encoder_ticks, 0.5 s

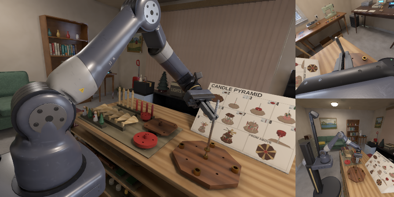R joints 11 52 70 -57 89 126, 492 -276 1084, -43 -77 -47, -88 48 0, 7. Torso joints 589. Base. Camera -52 -377 1287, 77 57 -30, 61 -79 7
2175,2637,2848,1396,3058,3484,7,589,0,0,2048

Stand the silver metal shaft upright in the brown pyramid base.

2175,2649,2850,1395,3050,3495,0,589,0,0,2048
